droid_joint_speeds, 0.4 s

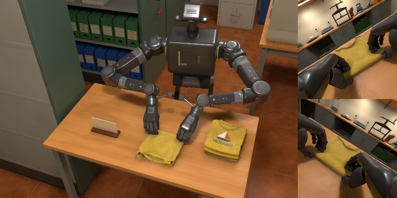R joints 70 49 -74 122 28 -70 81, 518 -126 20, 19 21 -96, 98 -2 19, 24, tips 15 27 124, 21 66 125, 4 66 125, -12 67 121, -27 67 109. L joints 84 33 -88 109 36 -57 75, 540 6 19, 12 -26 -96, -94 28 -19, 23, tips 15 -27 124, 21 -65 126, 4 -66 125, -12 -67 121, -28 -67 109. Torso joints 197. Base. Camera 1717 157 1260, -75 -20 -64, -22 98 -5

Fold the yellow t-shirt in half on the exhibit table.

[0.01, -0.01, 0.00, -0.04, 0.01, 0.02, -0.02, 0.87, 0.000, 0.010, 0.000, 0.000, -0.014, 0.000, 0.000, -0.011, 0.002, 0.000, -0.013, 0.000, 0.000, -0.010, 0.000, 0.00, -0.03, 0.00, -0.05, 0.02, 0.02, -0.02, 0.89, 0.000, -0.010, 0.000, 0.000, 0.015, 0.000, 0.000, 0.011, -0.001, 0.000, 0.013, 0.000, 0.000, 0.016, 0.000, 0.000, 0.000, 0.000, 0.000]
